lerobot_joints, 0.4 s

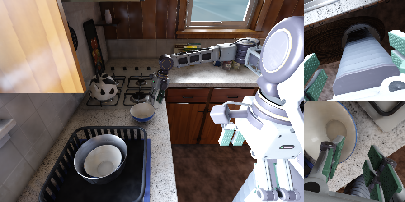R joints 23 96 -31 96 101 -67 63, 511 -593 115, 23 12 -97, -85 -45 -26, 45. L joints 100 23 -67 116 -69 110 -82, 352 -7 356, 0 0 -100, 0 -100 0, 112. Torso joints 406. Camera 530 166 643, 0 -82 -58, -100 0 0
{"right_j1.pos": 22.7, "right_j2.pos": 95.7, "right_j3.pos": -31.4, "right_j4.pos": 96.2, "right_j5.pos": 100.9, "right_j6.pos": -67.2, "right_j7.pos": 63.4, "right_grip.pos": 40, "left_j1.pos": 99.7, "left_j2.pos": 23.4, "left_j3.pos": -66.9, "left_j4.pos": 115.8, "left_j5.pos": -69.4, "left_j6.pos": 109.6, "left_j7.pos": -82.2, "left_grip.pos": 100, "t1.pos": 406.4}

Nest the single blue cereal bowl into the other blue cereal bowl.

{"right_j1.pos": 22.1, "right_j2.pos": 93.1, "right_j3.pos": -31.1, "right_j4.pos": 95.2, "right_j5.pos": 98.4, "right_j6.pos": -67.0, "right_j7.pos": 63.8, "right_grip.pos": 40, "left_j1.pos": 99.7, "left_j2.pos": 23.4, "left_j3.pos": -67.0, "left_j4.pos": 115.7, "left_j5.pos": -69.4, "left_j6.pos": 109.6, "left_j7.pos": -82.3, "left_grip.pos": 100, "t1.pos": 406.4}
